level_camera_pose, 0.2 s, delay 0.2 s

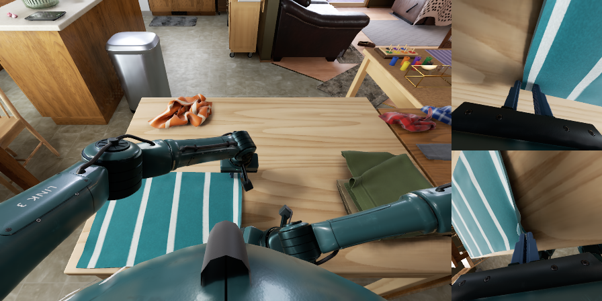R 44 584 186, -42 88 23, 86 47 -19, 3. L 40 603 435, 0 96 26, -100 0 0, 26. Base. Head 0 48. Camera 1420, 0 74 67, 100 0 0
R511646296458588523586547481003 L510651359500596526400500500026 B500500500 E500500

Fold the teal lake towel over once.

R511646297458588523586547481000 L509652359499597526400500499016
